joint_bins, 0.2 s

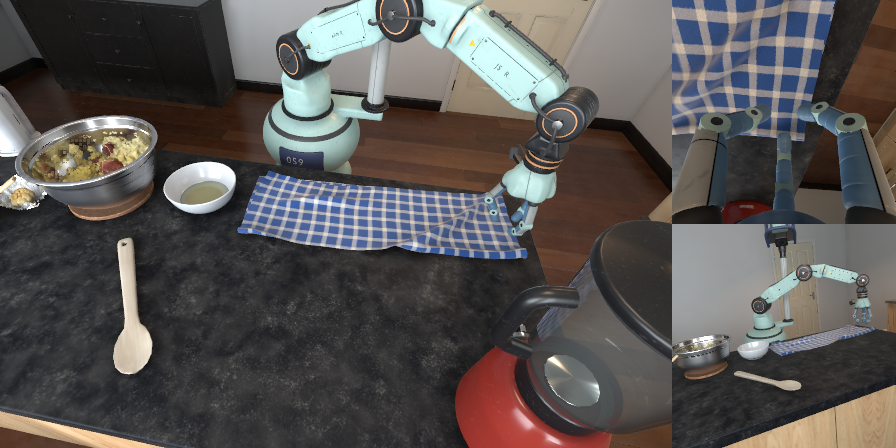R joints -55 53 55 -5 68 -13, 370 546 59, -1 2 -100, 34 94 2, 35, tips 0 -25 147, 22 13 146, -22 13 147. Torso joints 292. Camera 944 243 570, -69 -9 -72, -17 99 3

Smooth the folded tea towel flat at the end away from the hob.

130 134 128 126 124 128 58 128 128 128 128 128 128 128 128 128 128
